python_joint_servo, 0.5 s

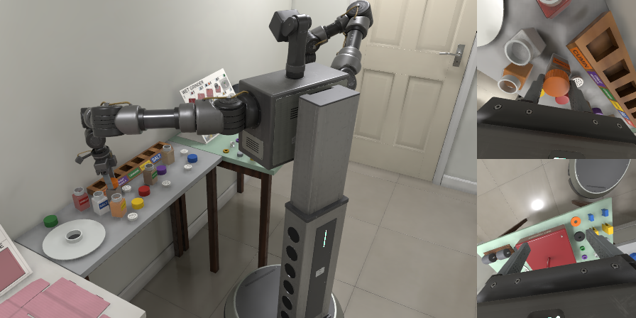R joints -36 130 32 137 -60 14 145, 370 -370 262, 0 1 -100, -31 95 0, 110. L joints 90 62 -111 74 -73 13 -18, 481 548 94, -7 -12 -99, 86 -51 0, 46. Torso joints 754. Base. Camera -905 927 996, 70 -51 -51, -59 -81 0
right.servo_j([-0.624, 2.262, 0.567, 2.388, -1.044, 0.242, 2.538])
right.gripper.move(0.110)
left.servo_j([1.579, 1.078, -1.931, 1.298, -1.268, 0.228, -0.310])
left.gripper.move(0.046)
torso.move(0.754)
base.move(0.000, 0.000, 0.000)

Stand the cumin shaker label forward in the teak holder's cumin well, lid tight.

right.servo_j([-0.621, 2.258, 0.565, 2.389, -1.046, 0.243, 2.535])
left.servo_j([1.662, 1.079, -1.983, 1.329, -1.290, 0.252, -0.251])
left.gripper.move(0.032)
